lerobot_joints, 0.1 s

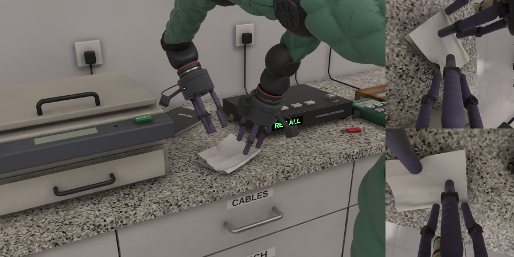R joints -26 36 52 67 -62 22 30, 548 113 41, 35 13 -93, 74 -65 18, 47. L joints 6 71 -6 56 -10 86 -67, 592 188 87, -48 -19 -86, -80 -31 51, 36. Torso joints 336. Camera -223 590 454, 85 -36 -38, -40 -91 -4
{"right_j1.pos": -26.4, "right_j2.pos": 36.1, "right_j3.pos": 52.5, "right_j4.pos": 66.6, "right_j5.pos": -62.0, "right_j6.pos": 21.9, "right_j7.pos": 30.2, "right_grip.pos": 46, "left_j1.pos": 6.0, "left_j2.pos": 71.4, "left_j3.pos": -6.0, "left_j4.pos": 56.2, "left_j5.pos": -9.6, "left_j6.pos": 86.3, "left_j7.pos": -66.5, "left_grip.pos": 35, "t1.pos": 335.8}

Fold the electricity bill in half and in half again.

{"right_j1.pos": -26.4, "right_j2.pos": 36.3, "right_j3.pos": 54.4, "right_j4.pos": 64.8, "right_j5.pos": -63.5, "right_j6.pos": 22.5, "right_j7.pos": 33.6, "right_grip.pos": 46, "left_j1.pos": 6.0, "left_j2.pos": 71.4, "left_j3.pos": -6.0, "left_j4.pos": 56.1, "left_j5.pos": -9.6, "left_j6.pos": 86.4, "left_j7.pos": -66.5, "left_grip.pos": 35, "t1.pos": 335.8}
